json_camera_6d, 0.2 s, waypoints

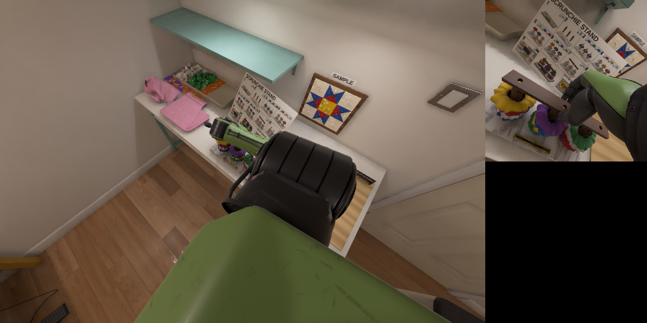R -25 -101 812, 0 49 87, 66 -65 37, 23, tips 15 28 124, 23 66 125, 6 66 125, -10 44 55. Base. Head -58 60. Camera 1579, 0 -50 -87
{"arm": {"position": [-0.025, -0.101, 0.812], "rotation": [-0.749, -0.578, 0.324, 0.663, -0.652, 0.369], "gripper": 0.023, "thumb": [0.015, 0.028, 0.124], "index": [0.023, 0.066, 0.125], "middle": [0.006, 0.066, 0.125], "ring": [-0.010, 0.044, 0.055]}, "base": [0.000, 0.000, 0.000], "head": [-1.012, 1.049]}

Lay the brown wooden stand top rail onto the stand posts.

{"arm": {"position": [-0.025, -0.102, 0.812], "rotation": [-0.740, -0.576, 0.348, 0.672, -0.644, 0.366], "gripper": 0.007, "thumb": [0.017, 0.048, 0.118], "index": [0.022, 0.055, 0.121], "middle": [0.006, 0.058, 0.122], "ring": [-0.010, 0.043, 0.056]}, "base": [0.000, 0.000, 0.000], "head": [-1.012, 1.049]}
